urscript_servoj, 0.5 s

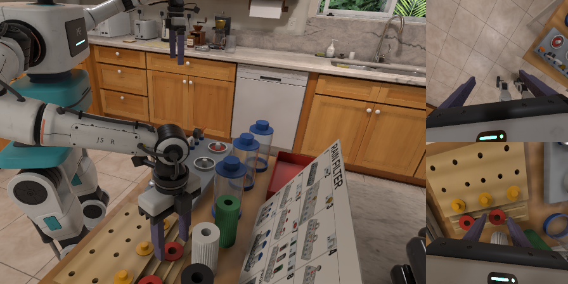R joints 73 77 -88 84 88 -75 -124, 422 -524 38, -1 0 -100, 76 65 0, 61. L joints 118 48 -101 97 -71 98 -120, 460 252 295, 0 0 -100, 21 -98 0, 128. Torso joints 400. Base. Camera 422 -960 536, 16 87 -47, 99 -15 5
servoj([1.2676, 1.3467, -1.5421, 1.4628, 1.5334, -1.3034, -2.1624]) # right
rq_move(133) # right
servoj([2.0611, 0.8449, -1.7617, 1.6874, -1.2310, 1.7075, -2.0962]) # left
rq_move(0) # left
set_torso([0.400])
set_base([0.000, 0.000, 0.0000])

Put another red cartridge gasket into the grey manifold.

servoj([1.2416, 1.3343, -1.5500, 1.4474, 1.5310, -1.2693, -2.1646]) # right
rq_move(213) # right
set_base([0.000, 0.000, -0.0003])
